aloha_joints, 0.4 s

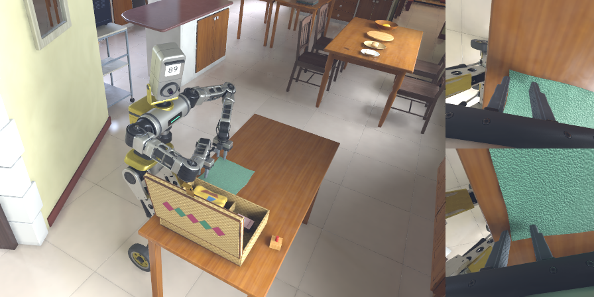R joints 77 3 -105 110 -108 80 21, 256 55 23, 0 0 -100, 100 0 0, 34. L joints 66 74 -98 137 -118 74 157, 263 257 22, 0 0 -100, 100 0 0, 34. Torso joints 386. Base. Camera 967 -1192 1287, -35 72 -60, 87 49 8
[1.159, 1.296, -1.716, 2.391, -2.053, 1.295, 2.737, 0.30, 1.337, 0.044, -1.832, 1.918, -1.883, 1.404, 0.363, 0.31, 0.386, 0.000, 0.000, 0.000]

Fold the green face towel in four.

[1.184, 1.279, -1.785, 2.367, -2.083, 1.257, 2.748, 0.30, 1.318, 0.046, -1.854, 1.901, -1.906, 1.384, 0.355, 0.31, 0.386, 0.000, 0.000, 0.000]
